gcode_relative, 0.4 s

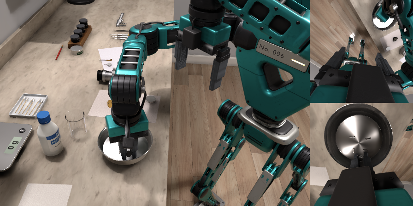R 555 -119 32, 0 0 -100, -92 40 0, 16. L 407 -48 258, 0 0 -100, 0 -100 0, 94. Camera 830 276 595, -52 -57 -63, -75 66 3

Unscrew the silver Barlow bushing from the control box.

T1 G91 G1 X0.0 Y0.0 Z0.8 A0.0 B0.0 C0.0 S30.9
